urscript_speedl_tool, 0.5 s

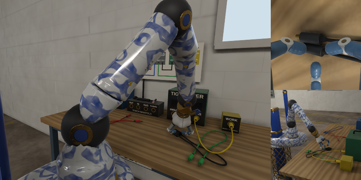R 240 318 683, 10 82 56, -16 57 -80, 33, tips 0 -25 133, 21 12 133, -21 12 133. Base. Camera 1216, 0 15 99, 100 -2 0

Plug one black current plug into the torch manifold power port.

speedl(in_tool([-0.013, 0.023, 0.043, 0.00, -0.01, -0.01]), a=5)
rq_move(195)
set_thumb([0.000, 0.000, 0.000])
set_index([0.000, 0.000, 0.000])
set_middle([0.000, 0.000, 0.000])
set_base([0.000, 0.000, 0.000])
